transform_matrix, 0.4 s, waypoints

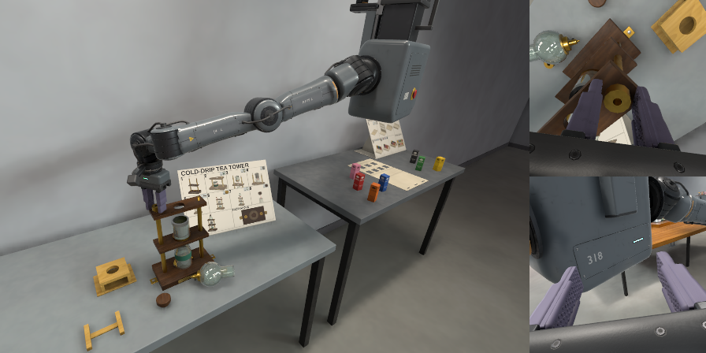R 227 -136 625, -71 70 10, 70 71 4, 81. L 359 812 294, 0 0 -100, 93 36 -1, 34. Base. Camera -353 1162 757, 57 -70 -42, -76 -65 5
right matrix: 0.045 0.701 -0.712 0.227 -0.096 0.712 0.695 -0.136 0.994 0.037 0.100 0.625; gripper: 0.081
left matrix: -0.362 0.932 -0.005 0.359 0.932 0.362 -0.002 0.812 -0.001 -0.005 -1.000 0.294; gripper: 0.034
base: 0.000 0.000 0.000

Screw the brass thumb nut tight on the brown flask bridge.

right matrix: 0.045 0.701 -0.712 0.227 -0.096 0.712 0.696 -0.136 0.994 0.037 0.100 0.624
left matrix: -0.952 0.307 -0.005 0.360 0.307 0.952 0.002 0.812 0.005 0.000 -1.000 0.293
